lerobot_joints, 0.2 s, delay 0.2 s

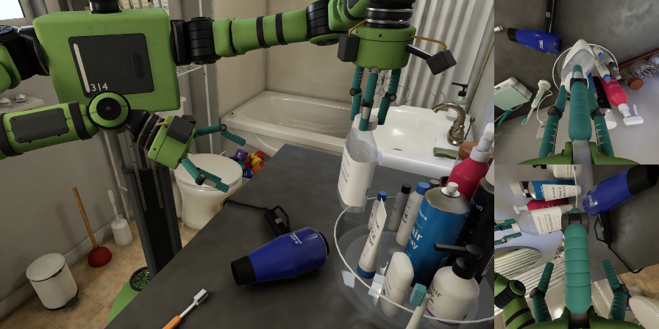R joints 76 16 -87 113 -135 41 -82, 419 197 206, 27 82 -50, 34 -57 -75, 102. L joints 108 65 -86 79 95 -112 -117, 472 429 306, 0 -1 -100, -73 68 0, 37. Torso joints 830. Camera 896 98 515, -83 23 -52, 27 96 -1
{"right_j1.pos": 75.8, "right_j2.pos": 16.3, "right_j3.pos": -87.0, "right_j4.pos": 113.2, "right_j5.pos": -135.2, "right_j6.pos": 41.4, "right_j7.pos": -82.2, "right_grip.pos": 100, "left_j1.pos": 108.2, "left_j2.pos": 64.5, "left_j3.pos": -85.5, "left_j4.pos": 79.4, "left_j5.pos": 94.5, "left_j6.pos": -112.1, "left_j7.pos": -117.1, "left_grip.pos": 36, "t1.pos": 830.0}

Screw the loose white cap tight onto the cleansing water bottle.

{"right_j1.pos": 75.8, "right_j2.pos": 16.3, "right_j3.pos": -87.0, "right_j4.pos": 113.4, "right_j5.pos": -135.3, "right_j6.pos": 41.5, "right_j7.pos": -82.0, "right_grip.pos": 100, "left_j1.pos": 105.2, "left_j2.pos": 61.3, "left_j3.pos": -87.8, "left_j4.pos": 64.7, "left_j5.pos": 90.1, "left_j6.pos": -107.2, "left_j7.pos": -138.1, "left_grip.pos": 0, "t1.pos": 830.0}
